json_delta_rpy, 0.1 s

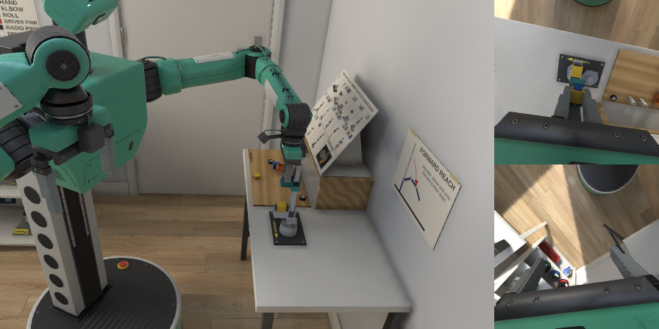R 400 -360 524, 1 -1 -100, 0 100 -1, 110. L 583 258 234, 0 1 -100, -44 90 0, 20. Base. Camera 822 -742 903, -30 79 -53, 92 39 6

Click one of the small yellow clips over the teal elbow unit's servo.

{"right": {"position": {"x": -0.4, "y": -0.1, "z": 0.1}}, "left": {"position": {"x": -0.2, "y": 0.0, "z": -0.9}, "rotation": {"roll": 0.0, "pitch": -0.1, "yaw": 0.0}, "grip": 0.30}}
